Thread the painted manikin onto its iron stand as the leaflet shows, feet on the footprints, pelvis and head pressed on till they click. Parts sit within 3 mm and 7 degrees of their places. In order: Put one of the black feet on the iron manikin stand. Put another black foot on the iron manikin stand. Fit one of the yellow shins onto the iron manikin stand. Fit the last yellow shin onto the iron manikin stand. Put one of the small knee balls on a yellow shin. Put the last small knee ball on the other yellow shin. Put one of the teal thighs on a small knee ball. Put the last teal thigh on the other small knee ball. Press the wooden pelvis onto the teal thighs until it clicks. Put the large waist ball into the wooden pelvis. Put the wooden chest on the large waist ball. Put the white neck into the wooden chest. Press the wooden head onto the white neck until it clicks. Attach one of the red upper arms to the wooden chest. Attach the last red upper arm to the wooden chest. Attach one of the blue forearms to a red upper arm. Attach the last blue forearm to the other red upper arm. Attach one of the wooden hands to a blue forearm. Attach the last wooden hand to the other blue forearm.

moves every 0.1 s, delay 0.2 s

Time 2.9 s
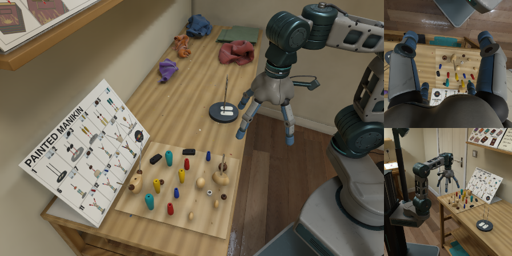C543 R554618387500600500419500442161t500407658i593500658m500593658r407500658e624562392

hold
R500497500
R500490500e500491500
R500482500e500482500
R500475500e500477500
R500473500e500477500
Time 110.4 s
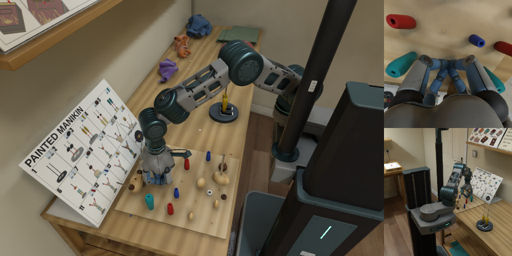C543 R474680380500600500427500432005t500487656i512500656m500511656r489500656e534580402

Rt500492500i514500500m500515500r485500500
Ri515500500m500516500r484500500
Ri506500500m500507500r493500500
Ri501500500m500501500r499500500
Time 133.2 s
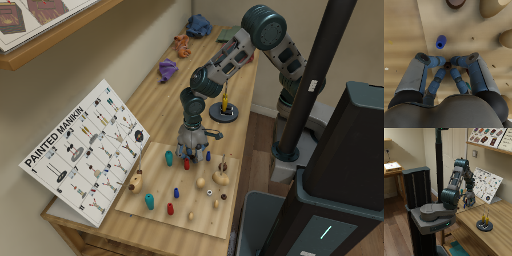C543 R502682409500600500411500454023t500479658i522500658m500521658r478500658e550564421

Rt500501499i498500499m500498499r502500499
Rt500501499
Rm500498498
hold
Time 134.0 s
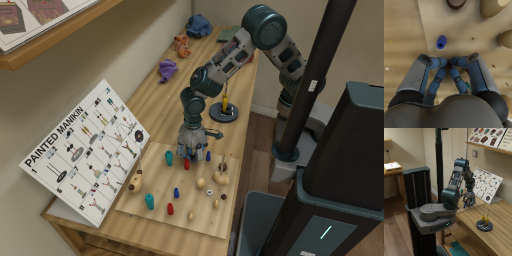C543 R502681409500600500411500454017t500483658i520500657m500518658r479500657e550564421

R500477500
R501475500
R500476499
R499479496
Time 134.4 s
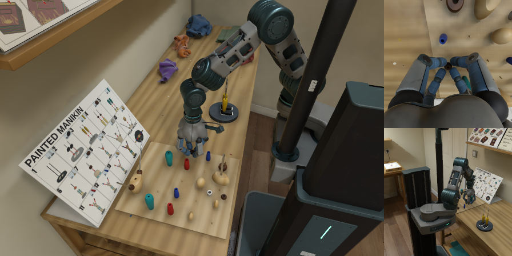C543 R502673409500600500411500454017t500483658i520500657m500518658r479500657e554561423

R497486490
R494492483
R492497479
R492500478
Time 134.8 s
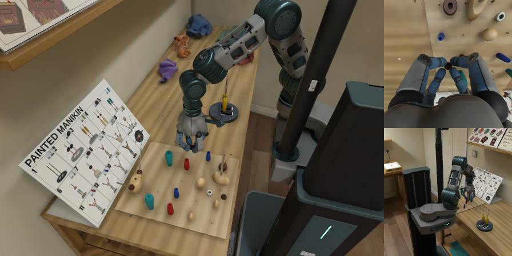C543 R501665406500600500411500454017t500483658i520500657m500518658r479500657e557557423

R492503481
R494505486
R496506493
R498507497
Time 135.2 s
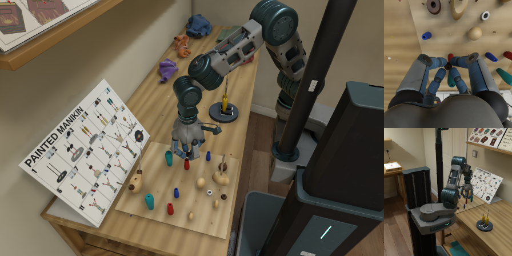C543 R498666397500600500411500454017t500483658i520500657m500518658r480500657e553560417

R499506499
R499505500
R500504500
R500503500
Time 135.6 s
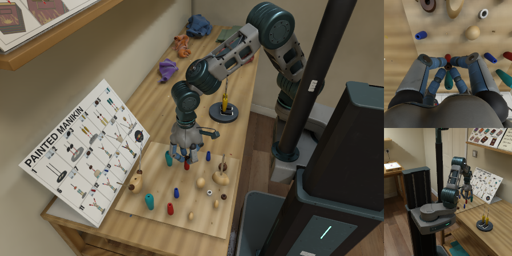C543 R497668396500600500411500454017t500483658i520500657m500518658r480500657e552561416

hold
hold
hold
hold
R500501501
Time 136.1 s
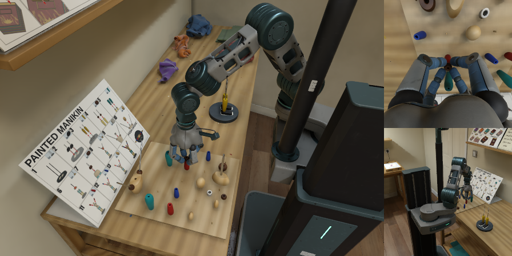C543 R497669396500600500411500454017t500483658i520500657m500518658r480500657e551561415

R500502501
hold
hold
hold
Rt500501500m500499500
